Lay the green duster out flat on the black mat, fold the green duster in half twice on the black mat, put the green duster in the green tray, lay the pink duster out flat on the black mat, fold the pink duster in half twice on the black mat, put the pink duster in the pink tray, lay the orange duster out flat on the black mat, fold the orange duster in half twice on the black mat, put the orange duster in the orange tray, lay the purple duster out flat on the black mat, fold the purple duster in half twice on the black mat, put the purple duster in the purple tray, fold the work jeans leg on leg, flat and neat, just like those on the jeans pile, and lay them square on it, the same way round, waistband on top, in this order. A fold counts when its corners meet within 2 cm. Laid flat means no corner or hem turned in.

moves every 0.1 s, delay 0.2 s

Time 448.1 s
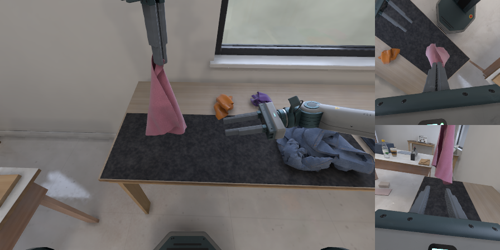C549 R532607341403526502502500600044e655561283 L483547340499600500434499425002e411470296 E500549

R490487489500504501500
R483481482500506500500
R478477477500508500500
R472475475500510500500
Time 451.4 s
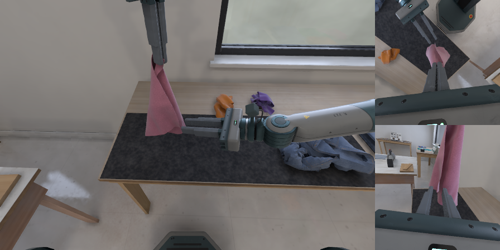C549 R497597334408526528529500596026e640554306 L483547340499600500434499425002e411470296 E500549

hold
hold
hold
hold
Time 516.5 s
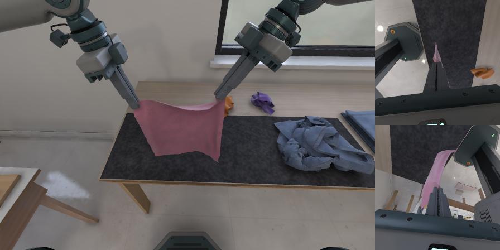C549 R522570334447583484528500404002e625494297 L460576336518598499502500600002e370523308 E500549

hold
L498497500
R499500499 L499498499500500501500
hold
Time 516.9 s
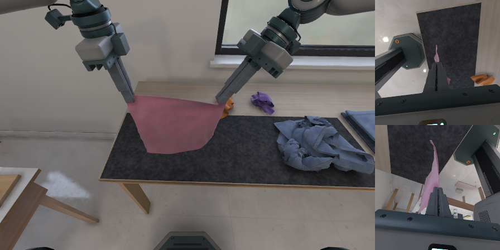C549 R522572334445582484528500404002e627496298 L459573336509600500502500600002e373519309 E500549

hold
hold
hold
hold
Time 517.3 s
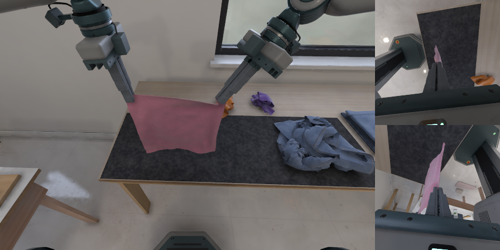C549 R522572334446582484528500404002e626496298 L459572336509600500502500600002e374518310 E500549

hold
hold
R499499499 L499500499
hold
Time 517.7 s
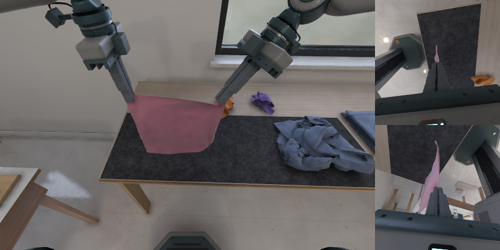C549 R522572334446582484528500404002e627496298 L459572336509600500502500600002e374518310 E500549

hold
hold
hold
hold
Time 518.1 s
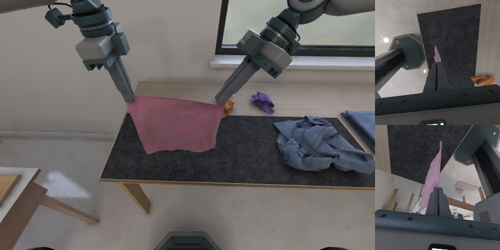C549 R522572334446582484528500404002e626496298 L458573336509600500502500600002e373519310 E500549

hold
hold
hold
hold
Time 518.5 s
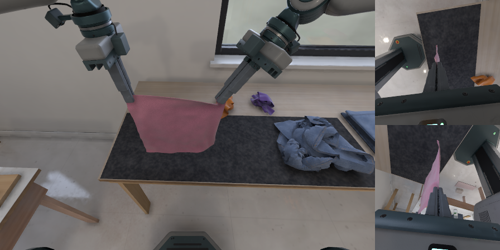C549 R522572334446582484528500404002e626496298 L458573336509600500502500600002e373519310 E500549

hold
hold
hold
hold
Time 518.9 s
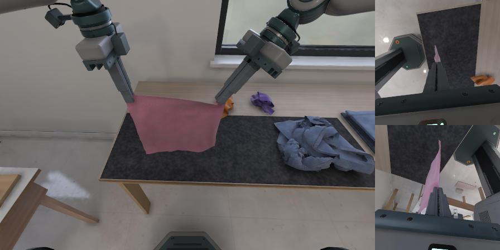C549 R522572334446582484528500404002e626496298 L458573336509600500502500600002e373519310 E500549

hold
hold
hold
hold
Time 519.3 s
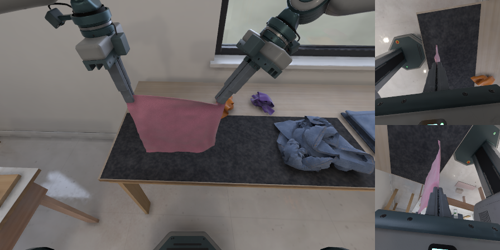C549 R522572334446582484528500404002e626496298 L458573336509600500502500600002e373519310 E500549

hold
hold
hold
hold
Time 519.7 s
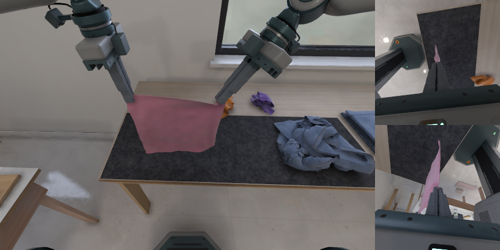C549 R522572334446582484528500404002e626496298 L458573336509600500502500600002e373519310 E500549

hold
hold
hold
hold
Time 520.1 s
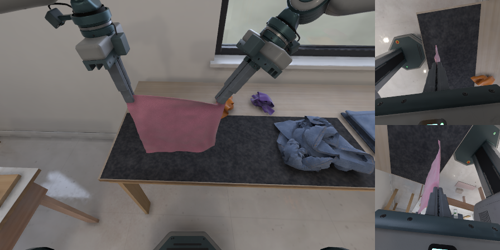C549 R522572334446582484528500404002e626496298 L458573336509600500502500600002e373519310 E500549

R501503492 L498502493
R503507485 L497506486
R504514478 L495512477
R504519474e513514497 L495518472e489506493
R503526477e513521503 L496525475
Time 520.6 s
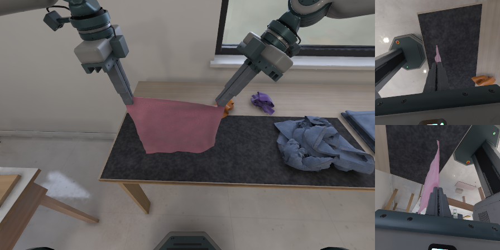C549 R523574330445582484528500404002e628496296 L458574333509600500502500600002e372519308 E500549

R502532484 L497531481
R502536491 L499536490
R502539495e503524514 L499539496
R502539500e504529517 L499539503
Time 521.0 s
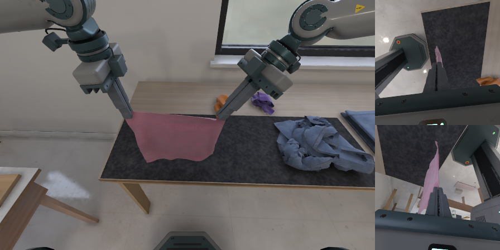C549 R523583325445582484528500404002e631502298 L457583327509600500502500600002e369523308 E500549

R503537507 L499537508
R503532516499500500500 L498532516499500501500
R503527524 L498528523
R503523531 L497524530
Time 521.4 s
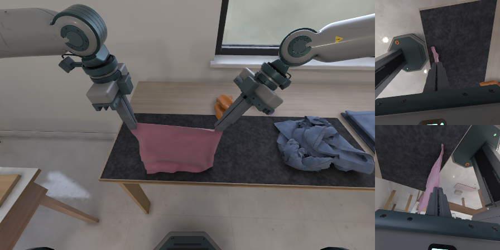C549 R523595327445582483529500404002e632511303 L457595329509600499502501600002e369530310 E500549

R503520534499500499500 L498521534499500500500
R503519535 L498519536
R503519535 L499518536499500501500e512511512
R503519535499501499500 L499518535
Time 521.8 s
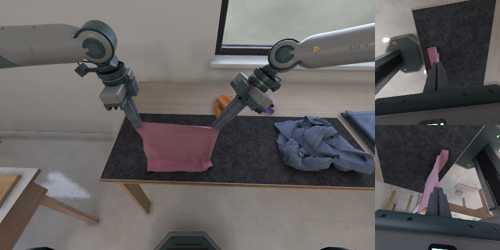C549 R524602336445581482529498404002e629518309 L457603339510599497502503600002e371535312 E500549

R503520534 L499518535499500501500
R502521533 L499520534
R502522532 L499523533
R502524531 L499525532
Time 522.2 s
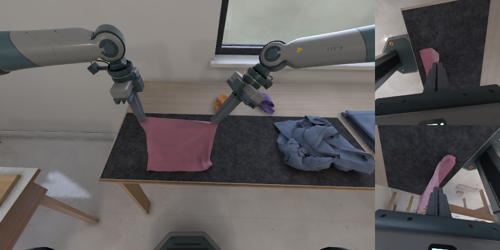C549 R524608347444581481528497404002e626523314 L457608350510599496502504600002e375538316 E500549

R502526530499500499500 L500527531
R503527530 L499527530500500501500e515514512
R503528530 L499528529
R503528530 L497528530
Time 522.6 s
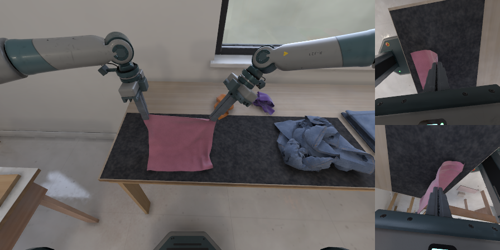C549 R524616357445581480529496404002e621530319 L458616360510599495502505600002e379543320 E500549

R503528529 L497529530
R503529528 L497529529
R503529529 L498529528500500501500
R503530529 L499529527
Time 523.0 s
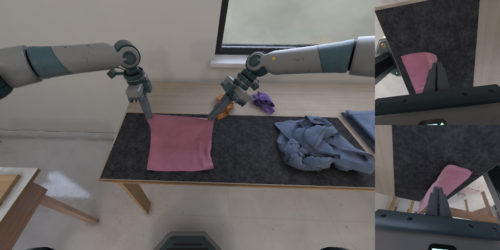C549 R524625366444581480529496404002e616537324 L458625369510599495502505600002e383548323 E500549

R504530529 L500528527
R504529529500501499500 L500528527
R504528528 L499528527e522516511
R503528528 L498529528
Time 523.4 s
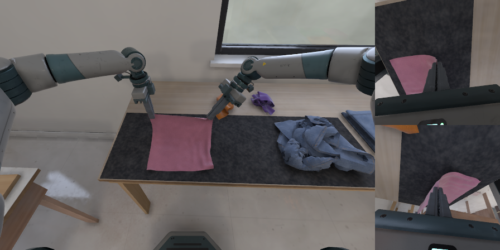C549 R525634375444581480529496404002e611546328 L458634378509599494503506600002e389553326 E500549

R503528527 L497530529
R503529527 L497531530
R503529527 L497530530
R503529527 L498529529
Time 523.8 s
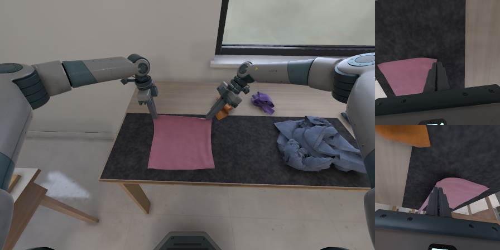C549 R525643384444580480528495404002e603555332 L458644387510599494503506600002e395559329 E500549

R503529526 L498527527
R504525522 L498523522
R503519516 L497517517
R503511510 L496511510
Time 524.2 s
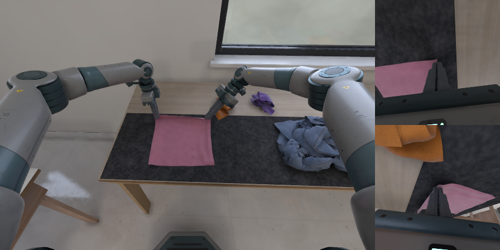C549 R525652392444580480529495404002e593564335 L459653395510599494503506600002e403565332 E500549

hold
hold
hold
hold
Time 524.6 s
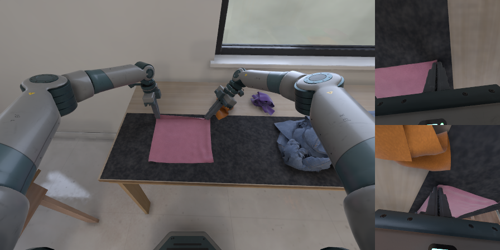C549 R525655395444581480528496404002e590567335 L458655398510599495503505600002e406567332 E500549

hold
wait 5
R503492497 L497491496501500501500
R503483494502500498500 L497482491502500501500e491487499
R502472489503501498500 L497470485503500501500
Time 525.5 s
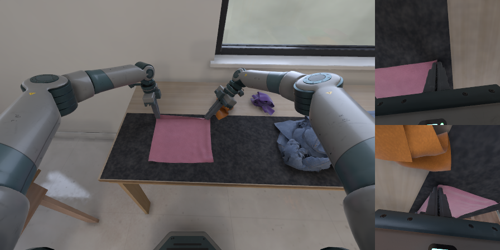C549 R525655395444581480528496404002e590567335 L458655398509599495503505600002e406567332 E500549

R501464483504501498500 L497463478504500501500
R501461477504501498500 L497460473505500501500
R501461473505501498500 L498460470505500501500
R501463469505501498500e530457487 L498464467505500501500
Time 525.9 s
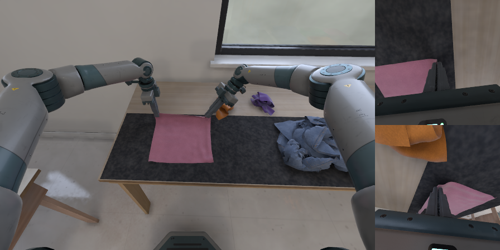C549 R525646391445582484527499404002e599557333 L458646393509600500503500600002e397560330 E500549

R500465465505501498500 L497467464505500501500
R500468462505501498500 L496472460506500501500e471480486
R500473459505501498500 L496477457506500501500
R500480457506501498500 L496483455506500501500
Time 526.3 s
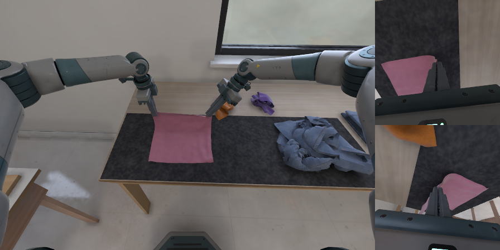C549 R524636382447584489526505404002e609543329 L458635382508599506503494600002e387554325 E500549

R500487455506501498500 L496489454506500501500
R500495454506501498500 L497496452506500501500
R501502453505501498500e517486486 L498502452506499501500e481499487
R501508454505501497500e518498487 L499509452506499501500
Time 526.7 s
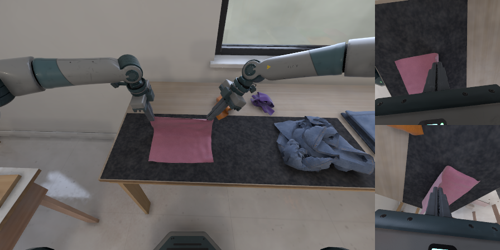C549 R524631369448585496525511404002e616533323 L458631369508599514503486599002e379550320 E500549

R502514457506501497500e518507489 L499514455506500501500
R501520459506501498500e515513492 L499521458506500501500
R501525461506501498500e514519494 L499526461505500501500
R501530463505501498500e514529495 L499530464505500501500
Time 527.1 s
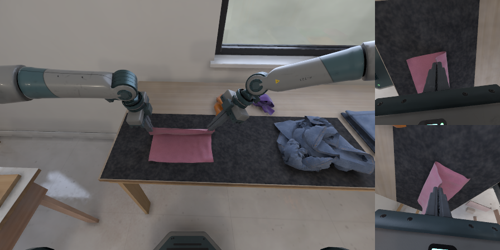C549 R524635355450586502524516404002e622532319 L458635355507598520502479598002e374552317 E500549

R501533466505501498500e516540494 L498533467506500501500
R501536470505501499500e517551492 L498538471506500501500
R501537475506501499500e516557490 L498540476506499501500e500524499
R501532482505501499500e513552491 L498535481e501529497
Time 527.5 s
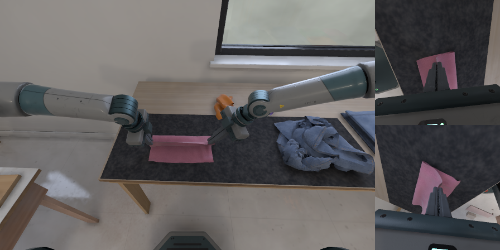C549 R524645344451587507524521405002e627543318 L458645345507596526503473596002e373559315 E500549

R501525488504501499500 L498526487503500500500
R502516494 L498516492502500500500
L498508496
hold
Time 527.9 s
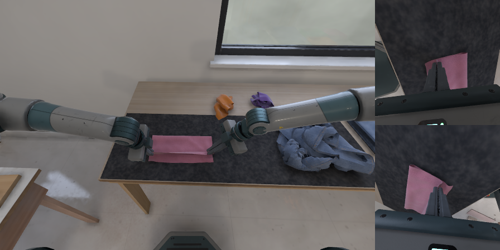C549 R524654340451587511524525406002e630557315 L458654340507595530503470595002e373567314 E500549

hold
hold
hold
R501502499498500495526e494505505 L498501499496499502526
R501503497496499491500e488506510 L498502497492499504500
